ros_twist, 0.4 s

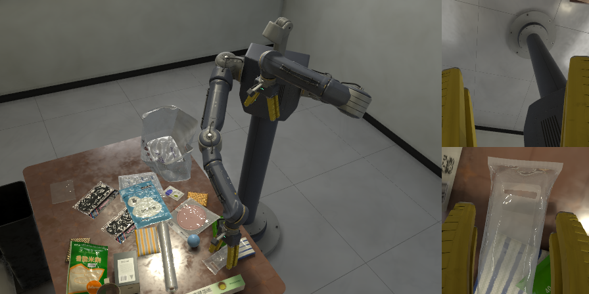R 800 -15 27, 30 -6 -95, -56 -82 -12, 88. L 365 -3 503, 0 0 -100, -45 -89 0, 110. Camera 1722 84 1456, -74 -13 -66, -25 96 9

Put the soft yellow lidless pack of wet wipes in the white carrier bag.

right_twist: {linear: {x: 0.000, y: 0.000, z: 0.000}, angular: {x: 0.00, y: 0.00, z: 0.00}}
right_gripper: {position: 0.049}
left_twist: {linear: {x: 0.000, y: 0.000, z: 0.000}, angular: {x: 0.00, y: 0.00, z: 0.00}}
left_gripper: {position: 0.110}
